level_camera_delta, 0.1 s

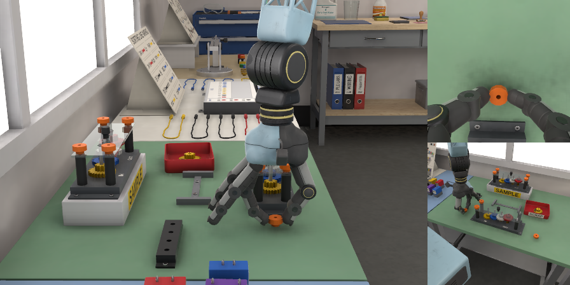R 110 432 1048, 0 100 0, -100 0 5, 22, tips 0 -24 175, 30 113 167, 0 21 178, -30 115 164. Base. Camera 462, 0 27 96, 100 1 0

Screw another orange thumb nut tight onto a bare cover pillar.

R500467506499493500485t500510497i500494504m500484494r500492505 B500500500
